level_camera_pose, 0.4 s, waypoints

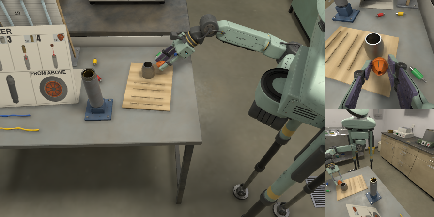R 10 808 834, -72 68 -14, -19 0 98, 36. Base. Camera 859, 1 81 59, 100 -1 0
R502702458428568486481500598036 B500500500

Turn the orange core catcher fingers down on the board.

R502704458412544483481501598026
